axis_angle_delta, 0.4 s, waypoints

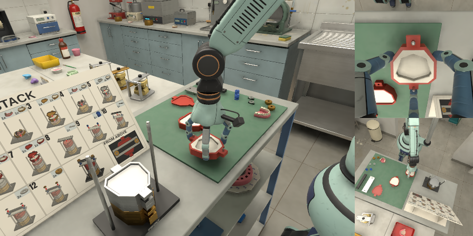R 339 170 60, 0 0 -100, 50 87 0, 93, tips 0 -50 147, 43 23 146, -56 32 147. Base. Camera 49 588 476, 59 -61 -53, -74 -67 -5

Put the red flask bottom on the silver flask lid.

position: 0.3 3.4 8.2; gripper: 7.8; thumb: 0.0 3.1 -0.7; index: -4.4 -2.1 -1.7; middle: 4.8 -2.7 -0.9
base: 0.0 0.0 0.0
